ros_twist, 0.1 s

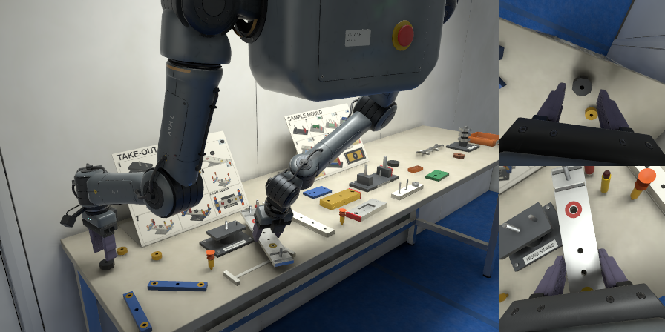R 309 -14 49, 51 -5 -86, -14 -99 -3, 56. L 434 423 57, 0 0 -100, 93 37 0, 54. Base. Camera -585 478 618, 85 -42 -33, -45 -89 -3

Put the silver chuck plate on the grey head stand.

right_twist: {linear: {x: -0.005, y: -0.007, z: 0.102}, angular: {x: 0.00, y: 0.00, z: 0.00}}
right_gripper: {position: 0.046}
left_twist: {linear: {x: 0.000, y: 0.000, z: 0.000}, angular: {x: 0.00, y: 0.00, z: 0.00}}
left_gripper: {position: 0.054}
cmd_vel: {linear: {x: 0.000, y: 0.000}, angular: {z: 0.00}}
